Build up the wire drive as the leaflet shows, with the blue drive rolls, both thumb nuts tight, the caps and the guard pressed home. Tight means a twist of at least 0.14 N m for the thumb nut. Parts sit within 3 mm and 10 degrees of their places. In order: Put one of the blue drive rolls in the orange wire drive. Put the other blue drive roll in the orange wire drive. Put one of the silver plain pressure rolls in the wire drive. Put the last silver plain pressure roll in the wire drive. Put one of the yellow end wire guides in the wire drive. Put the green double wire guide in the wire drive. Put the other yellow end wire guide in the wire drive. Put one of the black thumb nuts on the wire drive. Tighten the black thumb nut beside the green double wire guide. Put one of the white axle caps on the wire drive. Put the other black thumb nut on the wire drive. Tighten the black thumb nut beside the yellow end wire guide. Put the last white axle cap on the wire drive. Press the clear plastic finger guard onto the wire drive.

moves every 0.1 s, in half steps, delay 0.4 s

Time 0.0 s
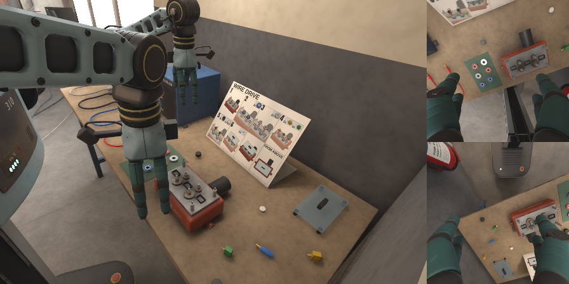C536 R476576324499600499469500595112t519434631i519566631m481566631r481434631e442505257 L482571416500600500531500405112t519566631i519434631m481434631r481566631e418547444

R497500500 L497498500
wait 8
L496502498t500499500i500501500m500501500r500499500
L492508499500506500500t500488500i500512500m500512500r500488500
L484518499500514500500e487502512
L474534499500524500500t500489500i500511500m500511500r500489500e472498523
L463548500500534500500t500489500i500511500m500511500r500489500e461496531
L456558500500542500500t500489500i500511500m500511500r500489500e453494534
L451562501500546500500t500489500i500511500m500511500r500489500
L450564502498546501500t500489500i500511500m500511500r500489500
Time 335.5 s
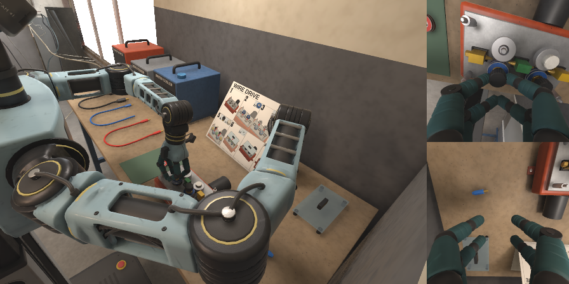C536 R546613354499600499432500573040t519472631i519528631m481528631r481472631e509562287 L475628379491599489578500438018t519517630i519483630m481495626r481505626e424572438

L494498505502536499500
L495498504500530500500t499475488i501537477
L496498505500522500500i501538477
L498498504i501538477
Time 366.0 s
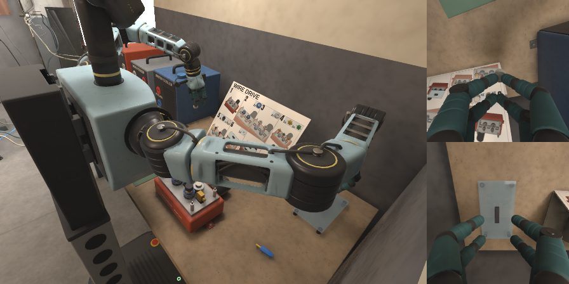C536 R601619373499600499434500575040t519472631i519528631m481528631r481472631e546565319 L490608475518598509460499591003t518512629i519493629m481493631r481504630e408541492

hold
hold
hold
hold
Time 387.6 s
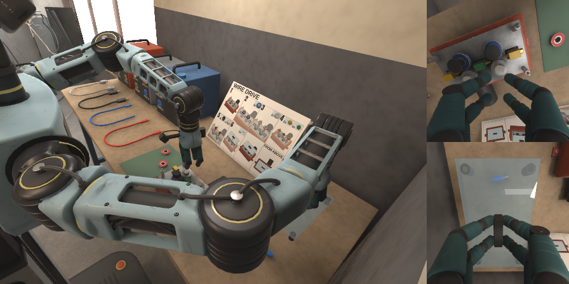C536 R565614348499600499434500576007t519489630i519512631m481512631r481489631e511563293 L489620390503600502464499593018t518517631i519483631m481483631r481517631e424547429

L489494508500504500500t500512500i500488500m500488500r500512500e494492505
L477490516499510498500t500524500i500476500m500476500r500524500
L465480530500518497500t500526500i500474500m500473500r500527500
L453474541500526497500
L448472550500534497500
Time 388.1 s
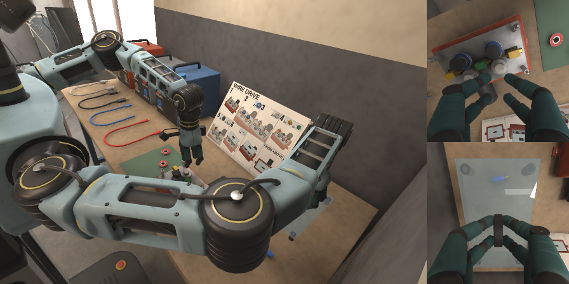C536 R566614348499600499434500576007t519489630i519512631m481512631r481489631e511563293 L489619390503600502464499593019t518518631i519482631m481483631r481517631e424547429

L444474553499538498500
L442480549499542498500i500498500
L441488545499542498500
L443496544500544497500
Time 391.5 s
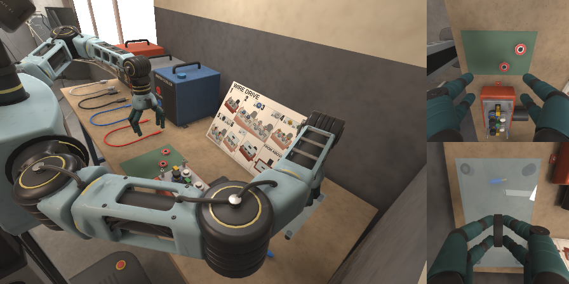C536 R560614350499600499426500568007t519489630i519512631m481512631r481488631e510563290 L446613426509599489575500566074t518545631i519455631m481454631r481545631e372551464

R438494523501464502500
R438494523501464502500
R436494524500464500500
R434494525500464500500
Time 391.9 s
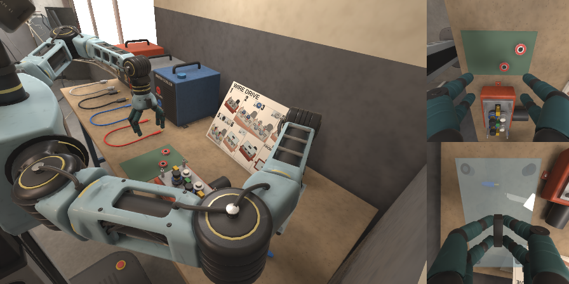C536 R550614354500600499414501552007t519489630i519512631m481512630r481488631e510563288 L446613427509599489575500566074t518545631i519455631m481454631r481545631e372551464

R434494525500462500500
R436494524501462502500
R438496523501464502500m500466477r500533480
R438496523501464502500
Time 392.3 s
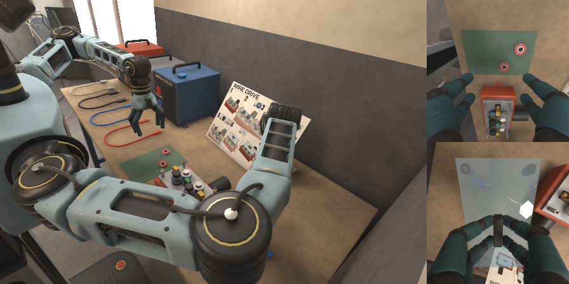C536 R540613358500600499406500533007t519489630i519512631m481512630r481488631e510563287 L446613426509599489575500566074t518545631i519455631m481454631r481545631e372551464

R438494523500464500500
R436494521500464500500e503490510
R437494518500464500500
R437492518500464500500
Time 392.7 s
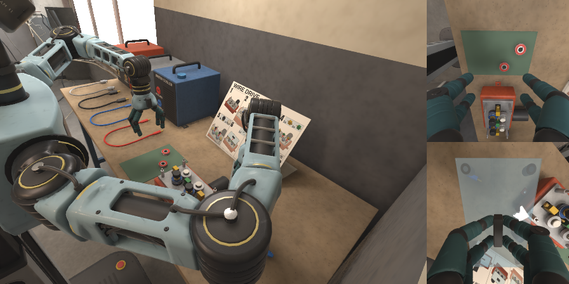C536 R530613362500600500401500513007t519489630i519512631m481512630r481488631e510563288 L446613427509599489575500566074t518545631i519455631m481454631r481545631e372551464

R438492520500464500500
R436494521501464502500
R436496524501462502500
R438498523501462502500
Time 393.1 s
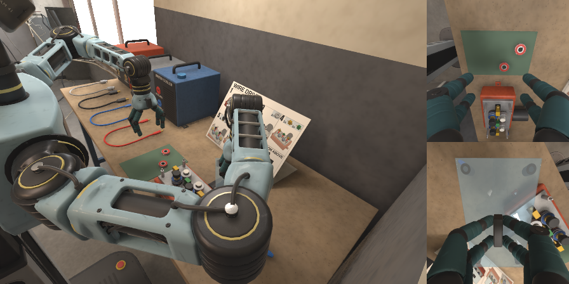C536 R520612366501600500400501493007t519489630i519512631m481512630r481488631e510562289 L446613427509599489575500566074t518545631i519455631m481454631r481545631e372551464

R438498523500464500500
R439498522500464500500
R438498523500464500500
R436502524500464500500
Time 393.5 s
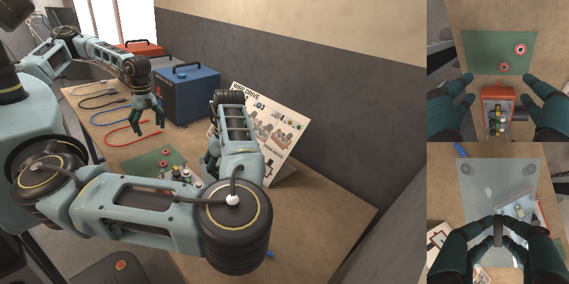C536 R511611369501600500403501475007t519489630i519512630m481512630r481488631e511561292 L446613427509599489575500566074t518545631i519455631m481454631r481545631e372551464

R433504524500464500500
R433510524501468502500e504492539
R435516522501470502500
R448522520501478502500
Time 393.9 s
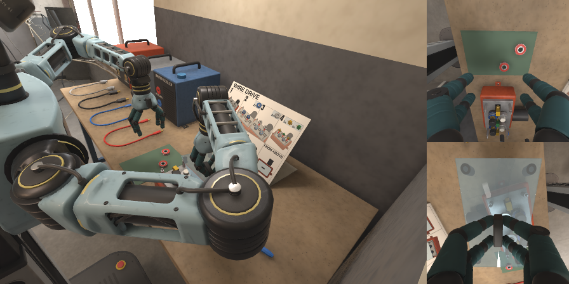C536 R501611373501600500412501453007t519489630i519512630m481512630r481488631e512561298 L446613427509599489575500566074t518545631i519455631m481454631r481545631e372551464

R463526514500484500500
R479524508
R488522501
hold
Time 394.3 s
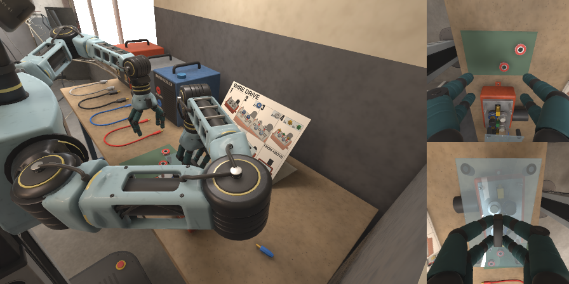C536 R491613377501600500420501440007t519489630i519512630m481512630r481488631e512560302 L446613427509599489575500566074t518545631i519455631m481454631r481545631e372551464

hold
hold
hold
R498502501
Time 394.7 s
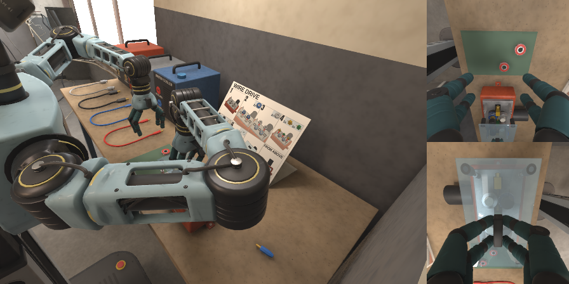C536 R487617379501600500425501434007t519489630i519512630m481512630r481488631e513561306 L446613427509599489575500566074t518545631i519455631m481454631r481545631e372551464

R500504503
R500506503
R501506504
R500506503
R497506502
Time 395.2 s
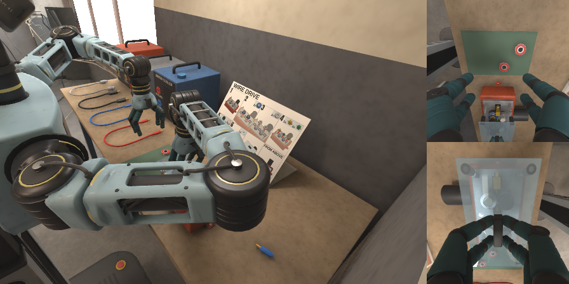C536 R487618379501600500425501434007t519489630i519512630m481512630r481488631e513561306 L446613427509599489575500566074t518545631i519455631m481454631r481545631e372551464

hold
R496504498
hold
hold
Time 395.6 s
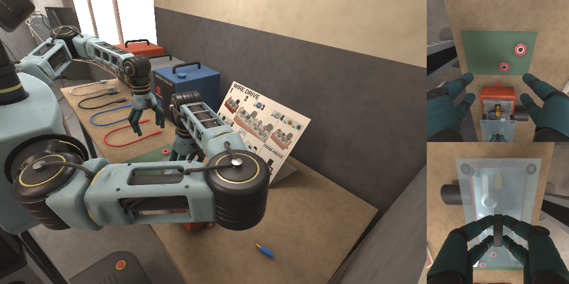C536 R487619379501600500425501434007t519489630i519512630m481512630r481488631e513562307 L446613427509599489575500566074t518545631i519455631m481454631r481545631e372551464

hold
hold
R499500498500498500500
hold
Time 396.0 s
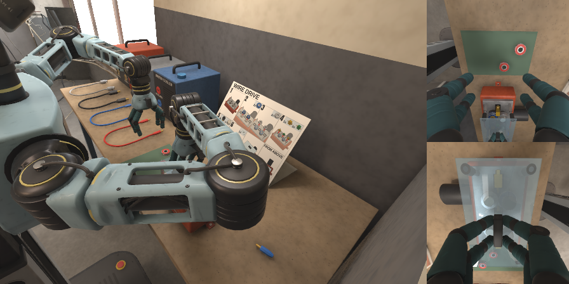C536 R487620379501600500425501434007t519489630i519512630m481512630r481488631e513562307 L446613427509599489575500566074t518545631i519455631m481454631r481545631e372551464

R499502498
R499504498
R499504498
R499504498
R499504498
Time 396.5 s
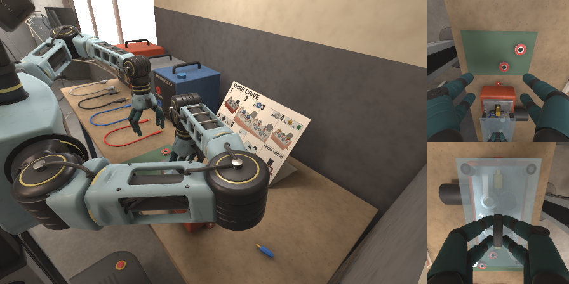C536 R487621379501600500425501434007t519489630i519512630m481512630r481488631e513562307 L446613427509599489575500566074t518545631i519455631m481454631r481545631e372551464

R497504500
hold
hold
hold
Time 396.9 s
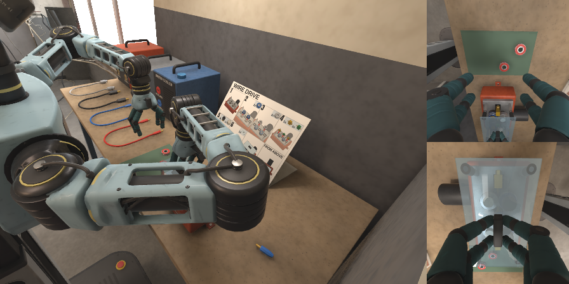C536 R487621379501600500425501434007t519489630i519512630m481512630r481488631e513562307 L446613427509599489575500566074t518545631i519455631m481454631r481545631e372551464

R497500500
R497502500
hold
R498504501t499526485m501466478r501533479
R497504502
R497506502
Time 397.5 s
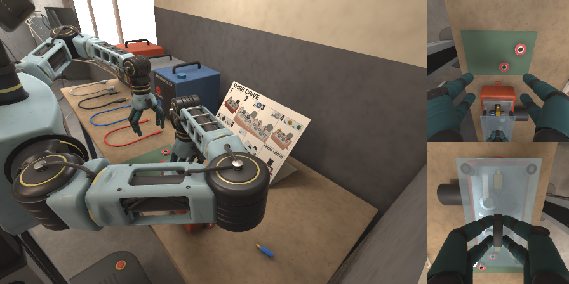C536 R487622379501600500425501434007t519489630i519512630m481512630r481488631e513563307 L446613427509599489575500566074t518545631i519455631m481454631r481545631e372551464

R497508502
hold
R497508502
hold
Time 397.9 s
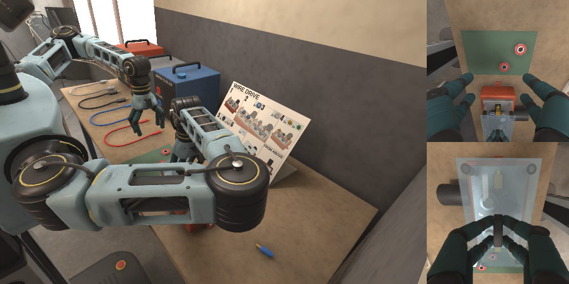C536 R487622379501600500425501434007t518489630i519512630m481512630r481488631e513563307 L446613426509599489575500566074t518545631i519455631m481454631r481545631e372551464

R500508503
hold
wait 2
R498510501
hold
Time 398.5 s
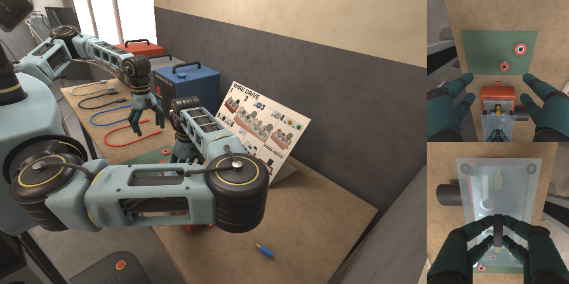C536 R487623379501600500425501434007t518489630i519512630m481512630r481488631e513563307 L446613426509599489575500566074t518545631i519455631m481454631r481545631e372551464

R498512501
R498514501
hold
Rt500526485i500463474m500465475r500535474
R498516501
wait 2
R498512501
R498508501
R498504501
R497502502
R497498502
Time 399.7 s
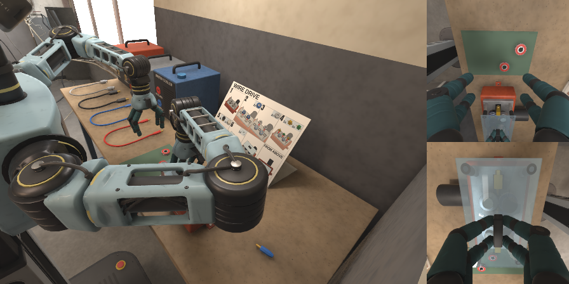C536 R487623379501600500425501434007t519489630i519512630m481512630r481489630e513563307 L446613426509599489575500566074t518545631i519455631m481454631r481545631e372551464

R497496502
R496494501
hold
R497492500
hold
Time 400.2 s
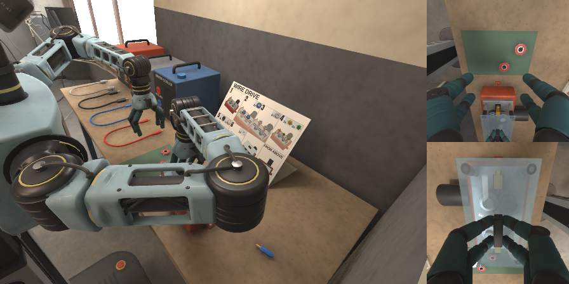C536 R487623379501600500425500434007t519489630i519512630m481512630r481489630e513563307 L446613426509599489575500566074t518545631i519455631m481454631r481545631e372551464

hold
hold
hold
hold
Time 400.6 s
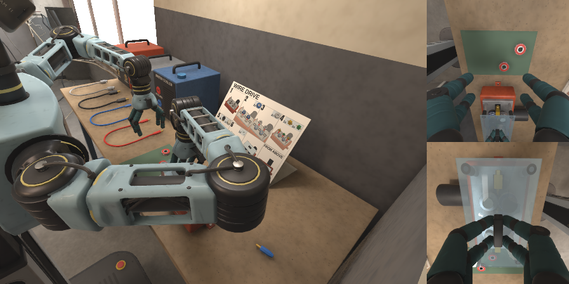C536 R487623379501600500425500434007t519489630i519512630m481512630r481489630e513563307 L446613427509599489575500566074t518545631i519455631m481454631r481545631e372551464

R497492502
hold
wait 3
R498500501
R498502501
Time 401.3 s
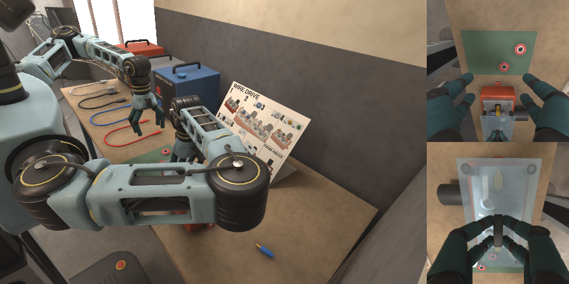C536 R487622379501600500425501434007t519489630i519512630m481512630r481489630e513563307 L446613426509599489575500566074t518545631i519455631m481454631r481545631e372551464

R498504501
R498506501
R498506501
R498506501
R498508501
R498510501
hold
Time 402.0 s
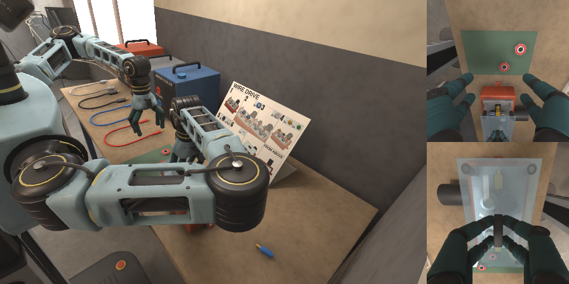C536 R487622379501600500425501434007t519489630i519512630m481512630r481489630e513563307 L446613426509599489575500566074t518545631i519455631m481454631r481545631e372551464

R497510502
R497512502
hold
R498512501
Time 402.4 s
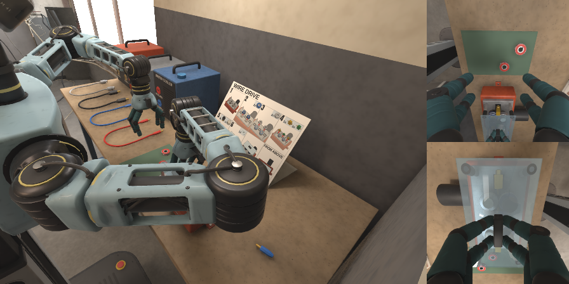C536 R487623379501600500425501434007t519489630i519512630m481512630r481489630e513563307 L446613426509599489575500566074t518545631i519455631m481454631r481545631e372551464

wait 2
R498510501
R498506501
R498502501
R498500501
R498498501
R497496502
hold
R498496501
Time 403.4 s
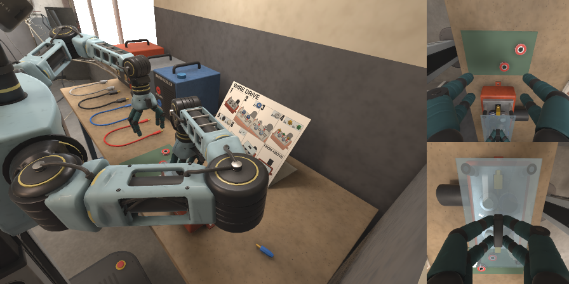C536 R487623379501600500425500434007t519489630i519512630m481512630r481489630e513563307 L446613426509599489575500566074t518545631i519455631m481454631r481545631e372551464

hold
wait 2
Rt500520489i500469482m500472483r500528483
Rt500507498i500489496m500490496r500510496
Rt500499500i500501500m500501500r500499500
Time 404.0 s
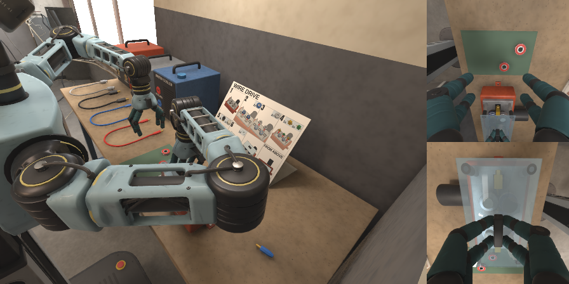C536 R487623379501600500425500434007t519489630i519513631m481512630r481489630e513563307 L446613427509599489575500566074t518545631i519455631m481454631r481545631e372551464

Rt500497500i500503500m500503500r500497500
Rt500495500i500504500m500504500r500495500
Rt500482500i500516500m500516500r500482500
Rt500476500i500525499m500525499r500476500
Rt500480500i500519499m500520500r500480500
Ri500511499m500511500
Ri500503500
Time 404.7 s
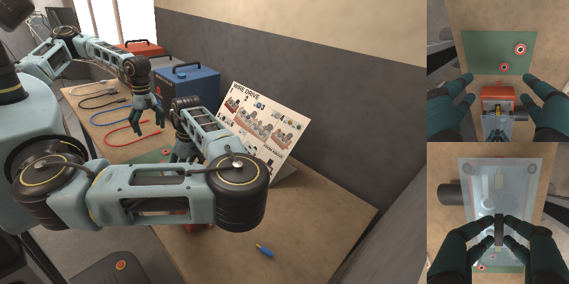C536 R487622380501600500425501434016t519485631i519517631m481517631r481485631e513563307 L446613427509599489575500566074t518545631i519455631m481454631r481545631e372551464

hold
hold
hold
R497496500
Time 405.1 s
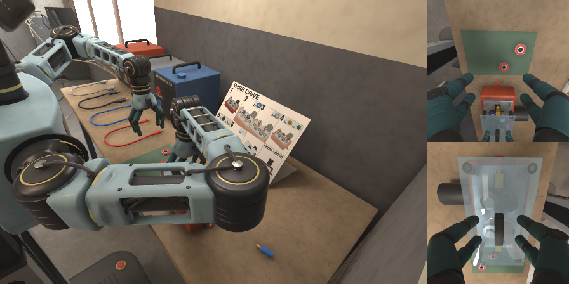C536 R487622380501600500425501434060t519462631i519538631m481538631r481463631e513563307 L446613427509599489575500566074t518545631i519455631m481454631r481545631e372551464

R497494500
R497488500
R497484500
R497478500
R499472498
R499456498
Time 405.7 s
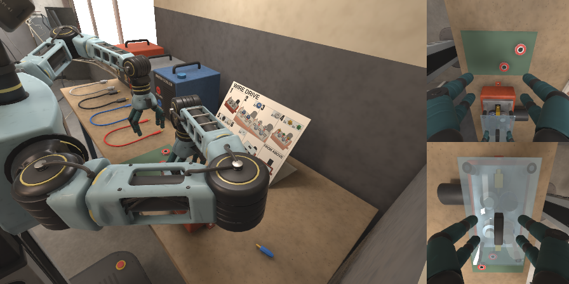C536 R487622380501600500425501434060t519462631i519538631m481538631r481462631e513563307 L446613427509599489575500566074t518545631i519455631m481454631r481545631e372551464

R504440495
R513430488
R525432477
R539446465e493482456
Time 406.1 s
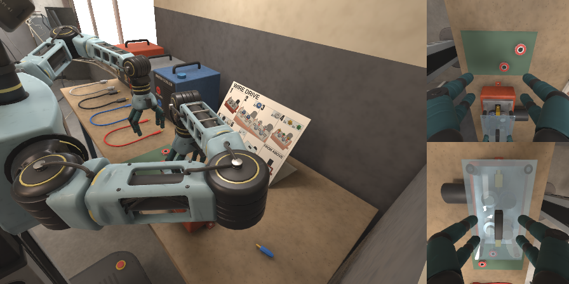C536 R487617380501600500425501434060t519462631i519538631m481538631r481462631e513561307 L446613427509599489575500566074t518545631i519455631m481454631r481545631e372551464

R550462456 Le500494497
R556476452
R558482451
R557484449
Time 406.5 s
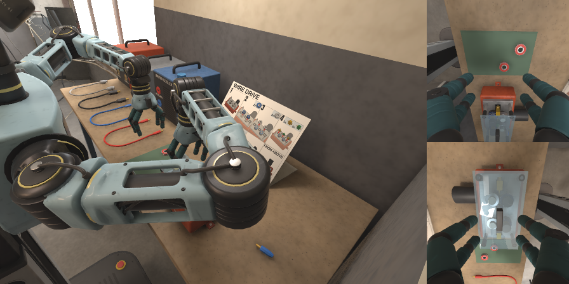C536 R489608378501600501425501434060t519462631i519538631m481538631r481462631e512559305 L446613427509599489575500566074t518545631i519455631m481454631r481545631e372551464

R556484447
R556482447
R557482449
R557480446
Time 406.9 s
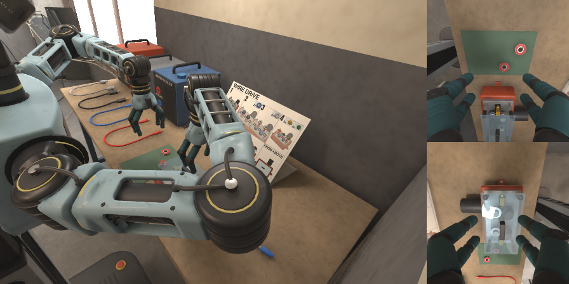C536 R500603369500600501425501434060t519462631i519538631m481538631r481462631e511558293 L446613427509599489575500566074t518545631i519455631m481454631r481545631e372550463

R556478445
R556476445
R556476447
R550478454
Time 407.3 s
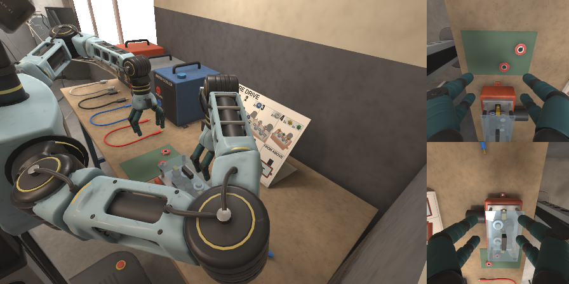C536 R509600361500600501425501434060t519462631i519538631m481538631r481462631e508560285 L446613427509599489575500566074t518545631i519455631m481454631r481545631e372550463

R543484461
R532488469
R524492478
hold
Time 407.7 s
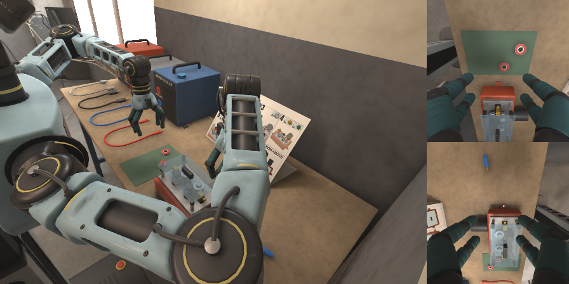C536 R519597352500600501425501434060t519462631i519538631m481538631r481462631e506561279 L446613427509599489575500566074t518545631i519455631m481454631r481545631e372550463

R505498494
hold
hold
hold
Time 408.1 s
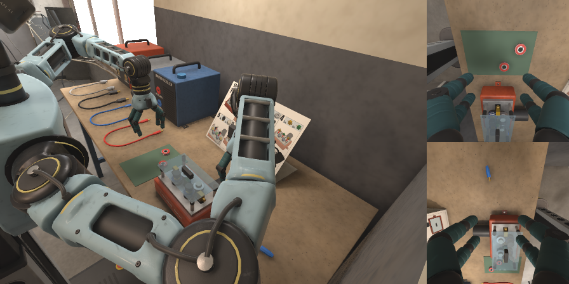C536 R523595348500600501425501434060t519462631i519538631m481538631r481462631e505562277 L446613427509599489575500566074t518545631i519455631m481454631r481545631e372550463

hold
hold
hold
hold
